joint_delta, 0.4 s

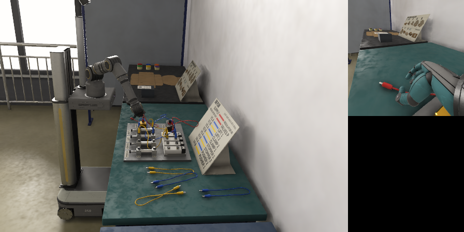R joints 51 57 7 89 34 75 -95, 358 -148 35, -43 49 -76, 75 66 0, 13, tips 14 22 91, 14 58 91, 5 36 62. Torso joints 592. Base. Camera 458 -2001 832, 8 92 -39, 100 -6 6

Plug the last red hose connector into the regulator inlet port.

R503488501541503468480499t500500500i500500500m500500500 B500500500
